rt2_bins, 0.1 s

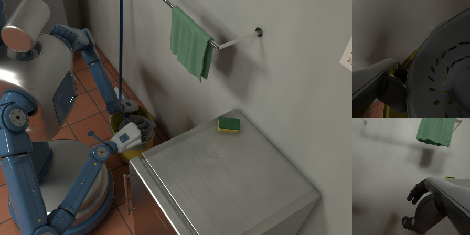R 461 114 695, 17 73 -67, 65 43 63, 52, tips 21 30 177, 34 103 178, 9 103 178, -14 57 94, -30 55 84. L 255 581 217, -16 18 -97, -53 -85 -7, 33, tips 21 -39 177, 33 -94 179, 9 -94 178, -14 -57 94, -30 -55 85. Camera 846 -1044 2176, -11 65 -75, 98 22 4

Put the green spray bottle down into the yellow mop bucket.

0 128 128 128 128 128 128 158 128 128 128 128 128 128 128 128 128 128 128 128 128 128 128 128 128 140 128 128 128 194 128 128 128 128 128 128 128 128 128 128 128 128 128 128 128
